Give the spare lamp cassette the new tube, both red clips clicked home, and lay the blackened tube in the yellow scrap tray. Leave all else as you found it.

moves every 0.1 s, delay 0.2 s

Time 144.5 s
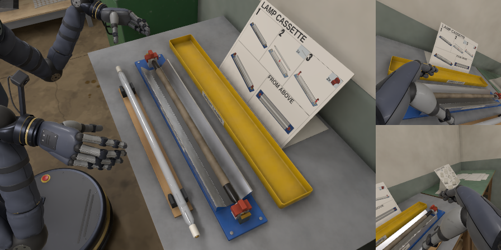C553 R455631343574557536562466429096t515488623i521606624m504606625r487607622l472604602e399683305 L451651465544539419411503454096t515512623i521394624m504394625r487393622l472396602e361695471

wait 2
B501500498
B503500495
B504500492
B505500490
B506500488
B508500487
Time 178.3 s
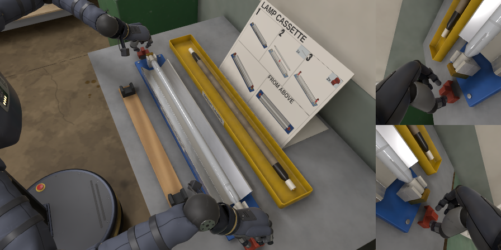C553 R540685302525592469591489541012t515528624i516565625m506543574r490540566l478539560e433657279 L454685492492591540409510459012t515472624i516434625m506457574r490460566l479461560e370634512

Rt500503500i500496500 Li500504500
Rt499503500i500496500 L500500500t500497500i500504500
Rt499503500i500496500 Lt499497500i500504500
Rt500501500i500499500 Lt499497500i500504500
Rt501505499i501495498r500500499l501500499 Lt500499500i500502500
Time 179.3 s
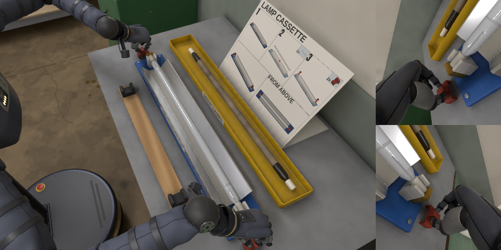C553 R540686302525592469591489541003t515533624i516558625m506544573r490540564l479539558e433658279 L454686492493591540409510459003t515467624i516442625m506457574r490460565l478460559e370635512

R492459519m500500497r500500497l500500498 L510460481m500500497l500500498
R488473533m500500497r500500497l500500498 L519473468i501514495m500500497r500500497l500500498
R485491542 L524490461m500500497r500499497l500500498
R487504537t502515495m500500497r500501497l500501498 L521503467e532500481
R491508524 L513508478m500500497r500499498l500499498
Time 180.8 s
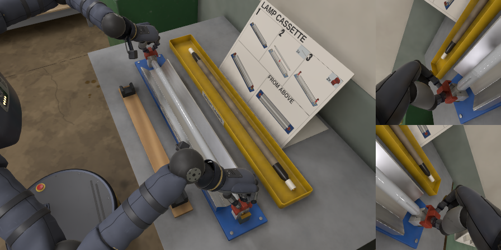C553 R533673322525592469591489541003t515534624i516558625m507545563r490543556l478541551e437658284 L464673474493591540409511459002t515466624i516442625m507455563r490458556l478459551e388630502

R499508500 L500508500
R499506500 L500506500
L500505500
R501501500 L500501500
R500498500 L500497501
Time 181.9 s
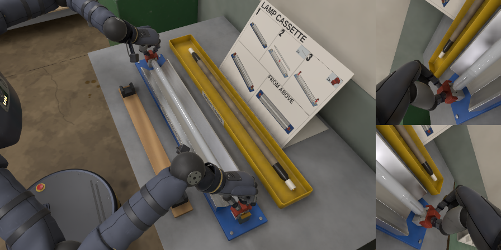C553 R533676322525592469591490541002t515534624i516558625m507545563r490543556l478541551e437659283 L464676474492591540410510458002t516466624i516442625m507455563r490458556l478459551e388631502

R500500500t500499500i500501500 L500500500t500501500i500499500
Rt499498500i499503500 Lt499502500i499498500
Rt499497500i499504500 Lt500503500i500497500
Rt500497500i499504500 L500499500t500504500i499496500
R499497500t500497500i500504500m500500502r500499502l500499502 L500496500i499496500m500500502r500501502l500501501
R499485500t500489500i500511500m500500504r501497503l501497503 L499485499t500511500i499488500m500501505r501503503l501503503
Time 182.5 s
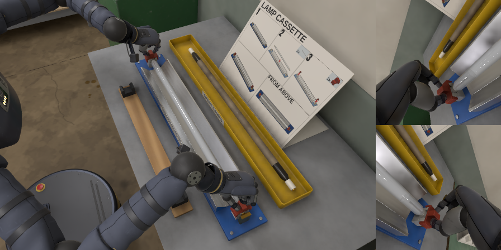C553 R533676322525592469591489541007t515531624i516561625m507545563r490543556l478541551e437659284 L464676474492591540410511458006t515469624i516440626m507455563r490458556l478459551e388631502

R498471499t500481500i500519500m500499504r500499505l501498505 L497473499500501499500t500518500i500481500m500501504r500501506l501502505e499486502
R491461495501500499500m500499507r500499503 L490462496500501498500i500482500m500501507r500501504e496480505
R482457491503500497500m500499507r500501505e495485483 L481457492500501496500m500500506r500500503
R472460486505500495500i500504500r500499505l500500502e482483471 L471460487501501493500m500500506r500500502l500499503
R466466483507499494500m500500503e471483464 L466466484501500491500r500500502l500500504
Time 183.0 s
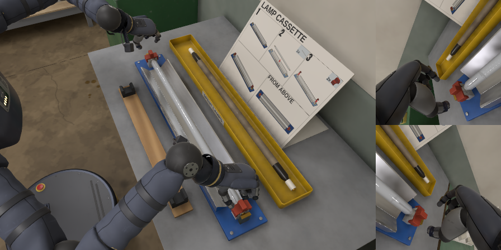C553 R531663321526592470590488541035t515513624i515581625m507544569r490541561l479539556e438655283 L462663473495592540410513459034t515487624i515419626m507457570r490460562l479461556e387626503

R470477486506499495500r500499503l500500502e473487470 L470477487501500493500r500500502
R480485491504500497500e481486479 L480485491500500495500r500500502
R492494497502500499500l501500502e490492489 L491494497r500500502e496494502
R498499500e497498497 L498499500
R500500500
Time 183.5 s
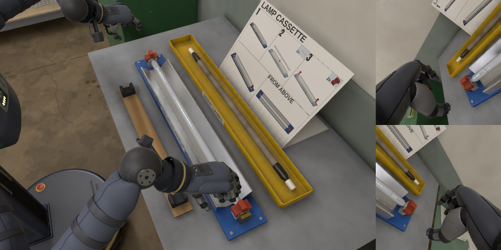C553 R517649315535591478588476540038t515510624i515583625m507544574r490540566l478539558e427647268 L448649466507591540412525460037t515489624i515417626m507457574r490460565l478461560e382620507

hold
R499500499
hold
R500500500
hold
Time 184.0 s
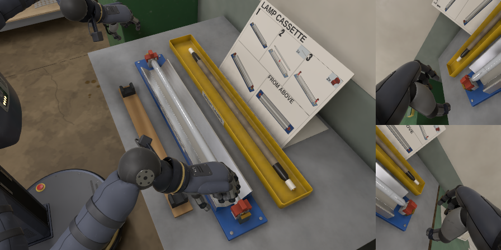C553 R517649315535591478588476540038t515510624i515583625m507544574r490540566l479539559e426646267 L448649467507591540412524460037t516489624i515417626m507457574r490460566l478461560e382618507

hold
hold
hold
hold
hold
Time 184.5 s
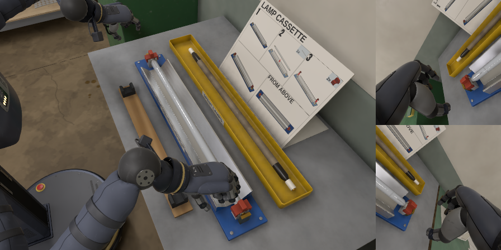C553 R517649315535591478588476540038t515510624i515583625m507544574r490540566l479539559e426646267 L448649467507591540412524460037t516489624i515417626m507457574r490460566l478461560e382618507

hold
hold
hold
hold
hold
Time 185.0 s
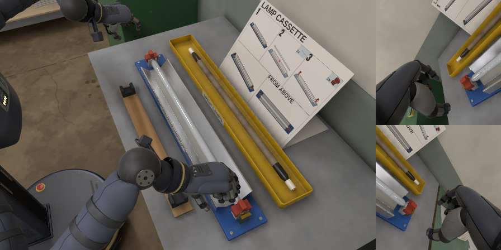C553 R517649315535591478588476540038t515510624i515583625m507544574r490540566l479539559e426646267 L448649467507591540412524460037t516489624i515417626m507457574r490460566l478461560e382618507

done
